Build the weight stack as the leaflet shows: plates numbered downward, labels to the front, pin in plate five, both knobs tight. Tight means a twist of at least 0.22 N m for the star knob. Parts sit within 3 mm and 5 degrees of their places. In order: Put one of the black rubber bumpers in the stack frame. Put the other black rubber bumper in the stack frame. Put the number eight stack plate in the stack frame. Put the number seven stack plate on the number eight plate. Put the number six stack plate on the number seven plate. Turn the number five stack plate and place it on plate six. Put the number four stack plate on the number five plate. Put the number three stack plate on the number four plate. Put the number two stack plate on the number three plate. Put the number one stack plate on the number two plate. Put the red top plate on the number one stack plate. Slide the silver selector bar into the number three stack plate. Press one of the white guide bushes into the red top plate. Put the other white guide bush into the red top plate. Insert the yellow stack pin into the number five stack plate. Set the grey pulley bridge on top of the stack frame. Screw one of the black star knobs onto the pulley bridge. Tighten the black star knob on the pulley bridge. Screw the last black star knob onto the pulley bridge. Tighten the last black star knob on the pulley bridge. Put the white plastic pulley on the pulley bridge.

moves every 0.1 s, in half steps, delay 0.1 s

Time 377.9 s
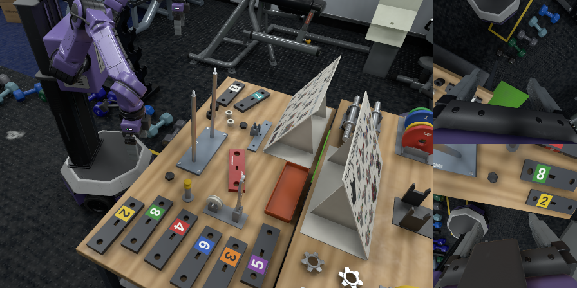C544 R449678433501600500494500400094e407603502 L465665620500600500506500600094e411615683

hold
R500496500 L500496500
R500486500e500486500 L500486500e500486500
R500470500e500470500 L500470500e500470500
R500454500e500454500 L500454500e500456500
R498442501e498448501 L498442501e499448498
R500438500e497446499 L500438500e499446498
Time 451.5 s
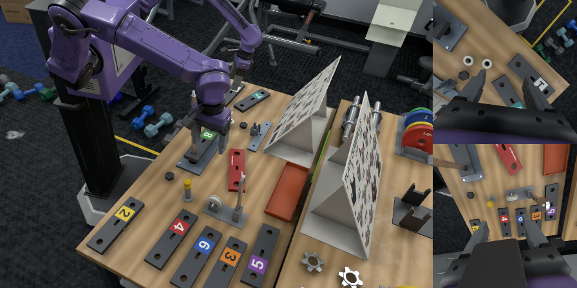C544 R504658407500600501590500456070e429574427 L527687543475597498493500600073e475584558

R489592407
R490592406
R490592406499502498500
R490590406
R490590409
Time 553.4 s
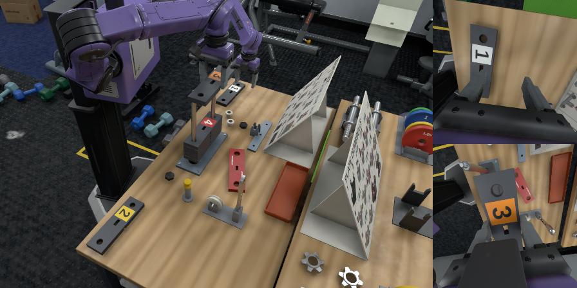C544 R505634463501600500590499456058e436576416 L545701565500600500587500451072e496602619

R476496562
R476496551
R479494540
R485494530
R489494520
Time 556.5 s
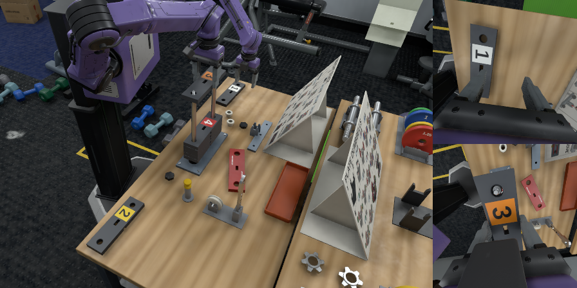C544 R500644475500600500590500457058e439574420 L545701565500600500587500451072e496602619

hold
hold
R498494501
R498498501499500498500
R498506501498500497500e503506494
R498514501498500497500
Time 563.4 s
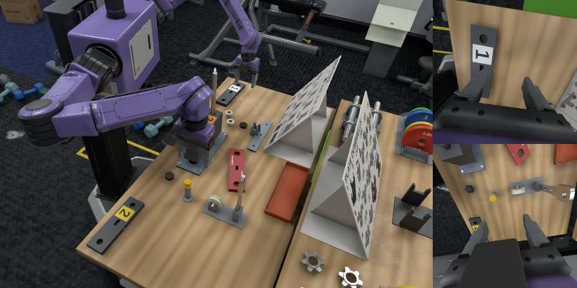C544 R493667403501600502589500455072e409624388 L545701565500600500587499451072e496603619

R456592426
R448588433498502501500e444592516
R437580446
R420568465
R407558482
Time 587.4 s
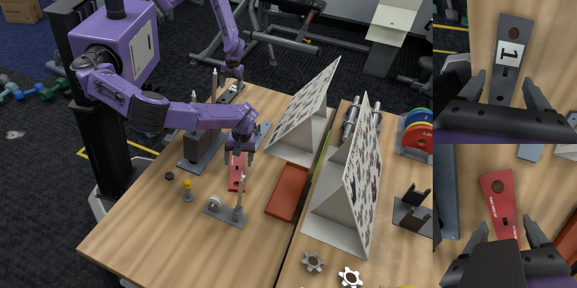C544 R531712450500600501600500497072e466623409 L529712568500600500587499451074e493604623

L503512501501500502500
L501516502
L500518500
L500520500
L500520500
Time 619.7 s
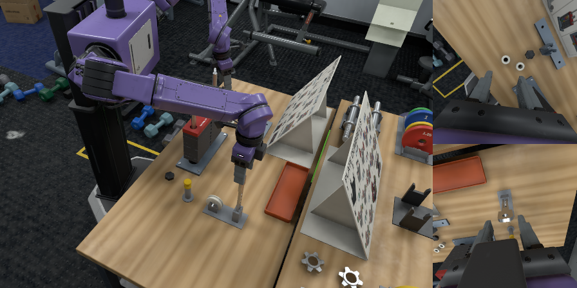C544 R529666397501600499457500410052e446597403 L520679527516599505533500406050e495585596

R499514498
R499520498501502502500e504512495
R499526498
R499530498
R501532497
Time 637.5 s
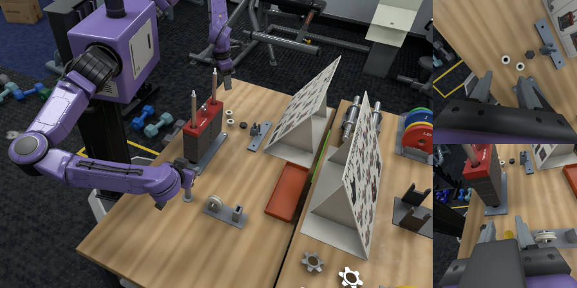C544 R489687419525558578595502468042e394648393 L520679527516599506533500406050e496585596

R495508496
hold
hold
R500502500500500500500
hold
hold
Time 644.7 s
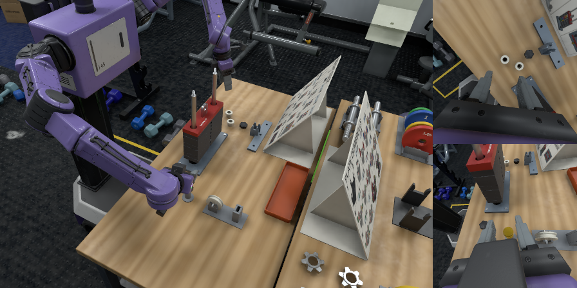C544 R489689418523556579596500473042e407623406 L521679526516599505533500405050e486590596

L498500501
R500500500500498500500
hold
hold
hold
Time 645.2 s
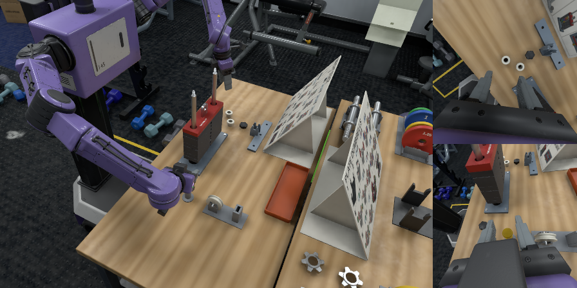C544 R489689418522556580596500473042e407623406 L521679527516599505533500406050e486590596

L500502500501502497503
L503506501499506494500
L505514501499512489496
L509520504500516484500
L509528504500520479500
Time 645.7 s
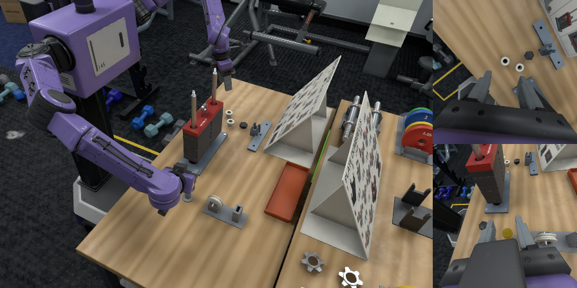C544 R489689418522556580596500473042e407623406 L521680527520598505530498405048e486590597

L512530505500524475500
L511532503500526475500
L513532502499528473500
L513532502499528473500
L513532502499528473500e508520509
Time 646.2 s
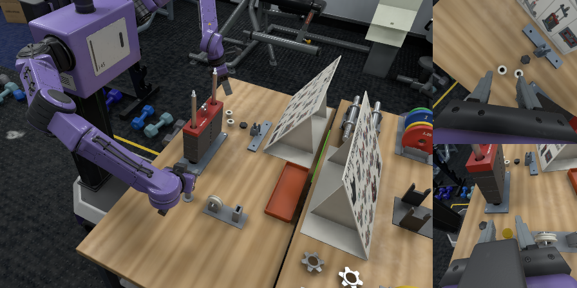C544 R489689418522556580596500473042e407623406 L524687528539592499510494401049e487592598

L511532503500526472500
L510534501500526472500
L509536500499526473500
L510538497499528473500
L509544495499528473500
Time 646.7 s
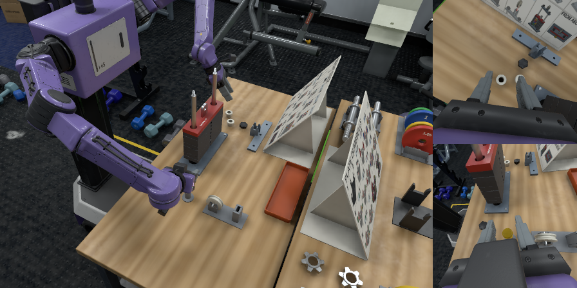C544 R489689418522556580596500473042e407623406 L526695528556582489488495401049e489598599

L510546494499528473500e521550504
L509544495498524476500
L507540496500522479500
L503532498500516484500
L502522499500512488500
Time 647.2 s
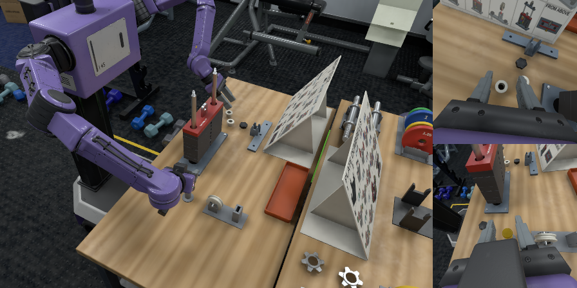C544 R489689418522556580596500473042e407623406 L528704526566571477468499405049e493607599

hold
L502504499
hold
hold
hold
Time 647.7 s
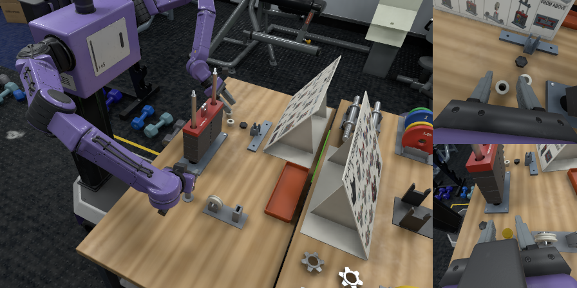C544 R489689418522556580596500473042e407623406 L528706526568568474465500406049e494609599

L500502500
L500504500
L500510500
L500514500
L498518501
L498518501
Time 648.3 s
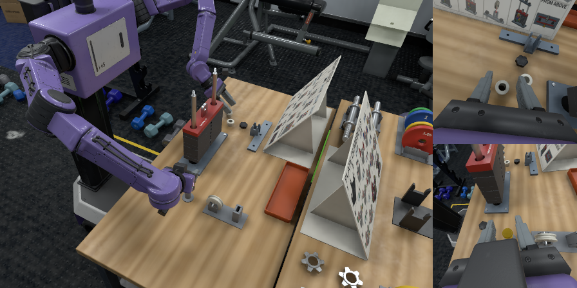C544 R489689418522556580596500473042e407623406 L528708526568568474465500406049e494610599

L498520501499500498500
L498520501
L498520501
L500518500
L500514500
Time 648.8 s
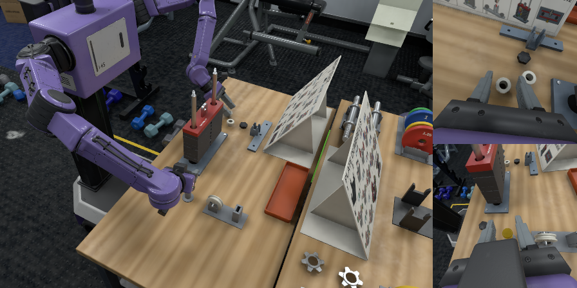C544 R489689418522556580596500473042e407623406 L528713526569568474465500406049e496614597

L500508500
hold
hold
hold
L500500500500500500460
L500500500500500500460
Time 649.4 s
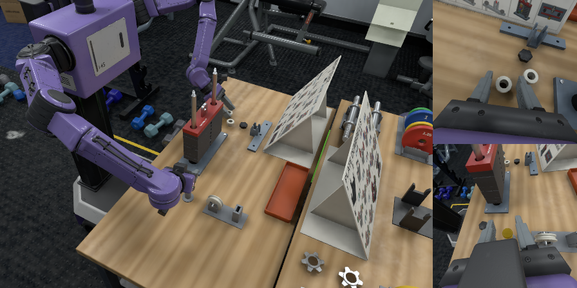C544 R489689418522556580596500473042e407623406 L528714526569568474465500406049e496614596

L500500500500500500460
L500500500500500500490
L500500500500500500490
L500500500500500500490
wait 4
L498496501
L498488501
L500476500e495488515
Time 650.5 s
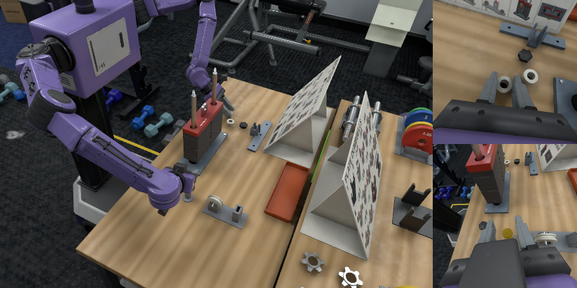C544 R489689418522556580596500473042e407623406 L528713526569568474465500406031e496614597

L500466500
L500452496
L498442492
L493428483
L489416476
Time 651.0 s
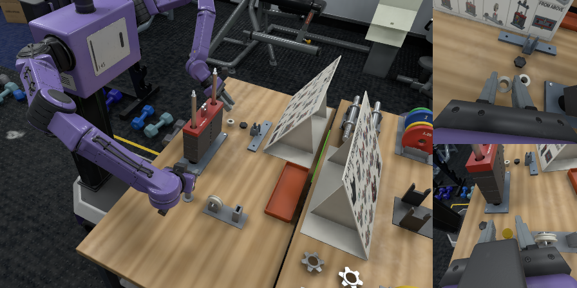C544 R489689418522556580596500473042e407623406 L527702525569568474465500406031e493607600

L484404468e476440502
L483396462
L482392460501500502500
L482390460e464434498
L482390464501502502500
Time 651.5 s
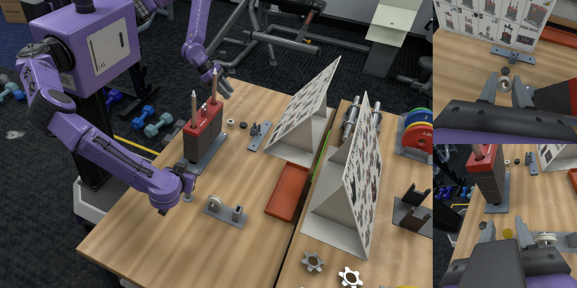C544 R489689418522556580596500473042e407623406 L524680517568568474465500406031e486592599

L483388466500504500500
L485388469500506500500e458450515
L487388473500506500500
L488386475500506500500
L490386474500506500500e463468516
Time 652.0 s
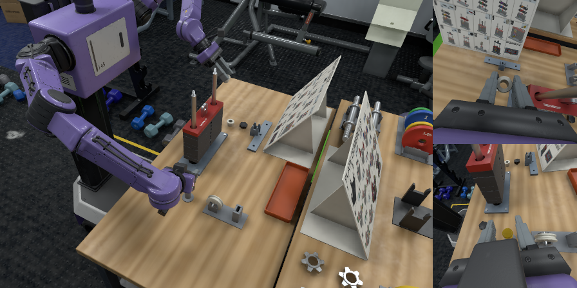C544 R489689418522556580596500473042e407623406 L520655510567568471461500408031e477581602

L488388470500506500500
L483396466500506500500
L476410454500508500500
L470426439500508500500
L463448422500508500500e491474443
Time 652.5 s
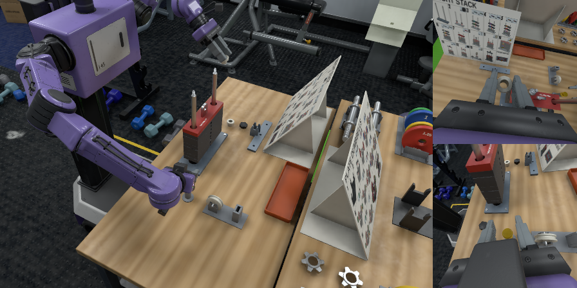C544 R489689419522556580596500473042e407623406 L516633501565569468456500410031e470574600

L456468407500510500500
L450484397498512501500
L447492395497514499500
L447498395497514499500e496492412
L448502396499516498500
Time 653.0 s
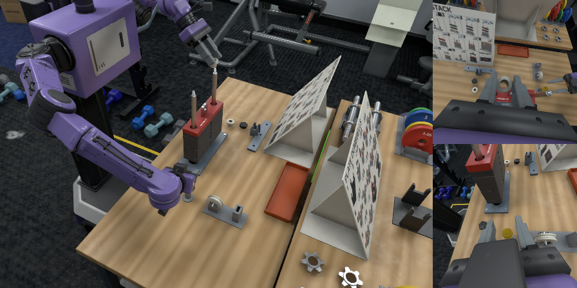C544 R489689418522556580596500473042e407623406 L505628479563568462449500414031e468570582

L452504403500514500500
L458506414498512501500
L464506429498508501500
L471506441e494508448
L479506455
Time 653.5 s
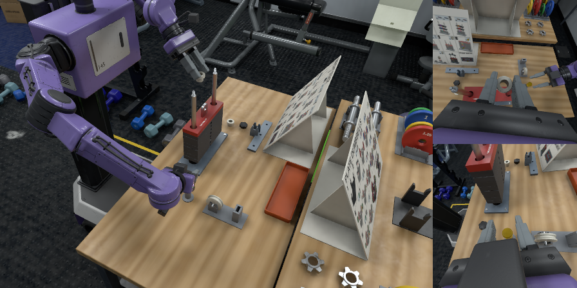C544 R489689418522556580596500473042e407623406 L496629461559569458442500418031e467570566

L484506463
L488504475
L493502483
L495500491
hold
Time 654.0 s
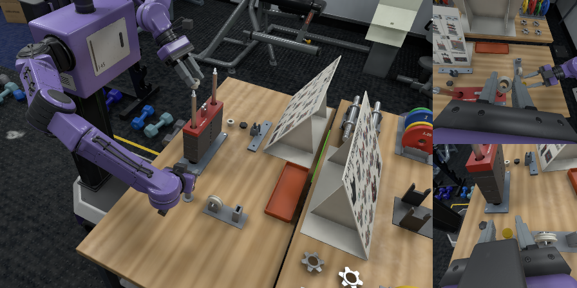C544 R489689418522556580596500473042e407623406 L494630455559569458442499418031e465571560

L500500500
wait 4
L500502500
L500504500499502498500
L500506500
L500508500
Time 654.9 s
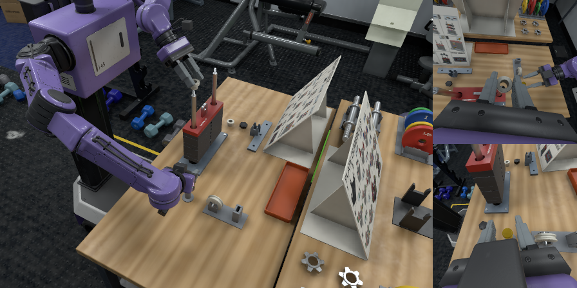C544 R489689418522556580596500473042e407623406 L494631455559568457441499419031e465571560

L500510500
L499514498
L499516498
L499518498
L498518501
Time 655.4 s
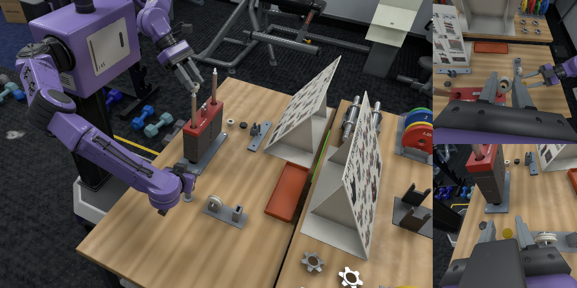C544 R489689418522556580596500473042e407623406 L493634454559568457441500419031e465572559

L498518501
L499516503
L501514502
L501512502e507506496
L500512500
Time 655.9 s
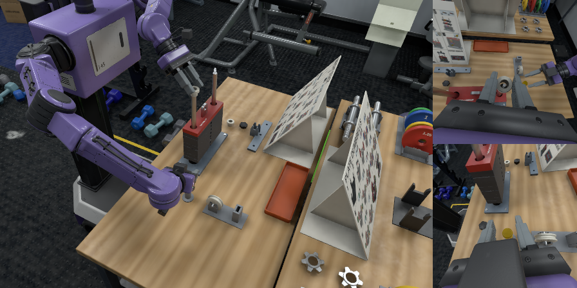C544 R489689418522556580596499473042e407623406 L493637454559568457441499419031e466572558

L500516500
L503516501
L503512501
L503512501
L503510501
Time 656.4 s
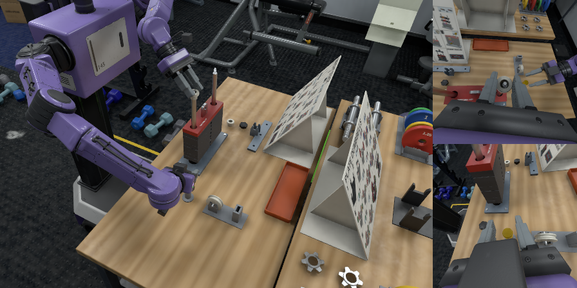C544 R489689418522556580596499473042e407623406 L493640454559568457441499419031e466573557

L503508501
L503506501
hold
hold
hold
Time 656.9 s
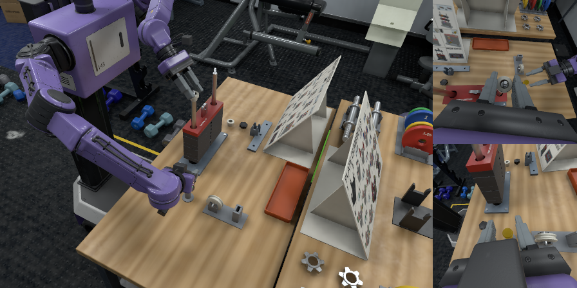C544 R489689418522556580596499473042e407623406 L493641454559568457441499419031e466573557

L503506501
L503512501
L503522501
L503532501
L503542501
L503550501500500500500e506514483
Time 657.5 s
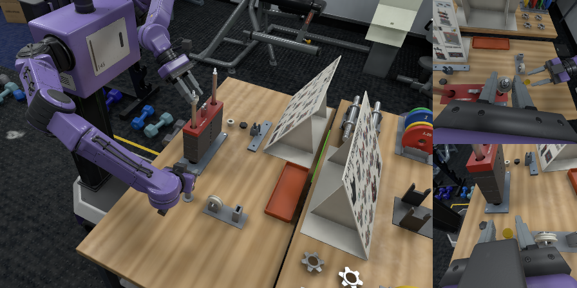C544 R489689418522556580596499473042e407623406 L493646454559568457441500419031e466574555

L504554502
L504556502
L504556502502500499500
L503556501
L503554501e507520475
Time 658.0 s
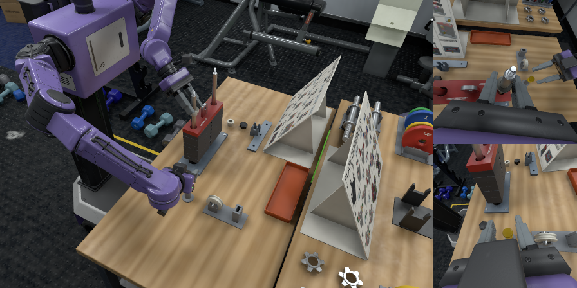C544 R489689418522556580596499473042e407623406 L493658454559568457441500419031e467577550

L503550501
L503544501
L503536501
L503526501
L503520501
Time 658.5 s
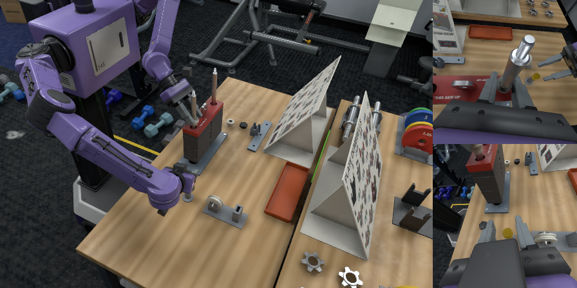C544 R489689418522556580596499473042e407623406 L493667454559568457441500419031e468581546

L504514500
L504512500
L504512500
L503512501
hold
